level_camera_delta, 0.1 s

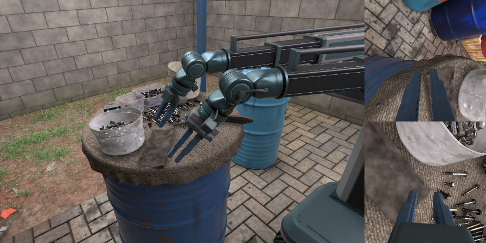R -101 389 692, -53 84 8, -55 -41 73, 23. L -36 374 471, -62 78 -3, -77 -61 16, 13. Camera 439, -2 50 87, 100 5 0

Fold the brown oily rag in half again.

R504506502478536497503 L547498465494497501500
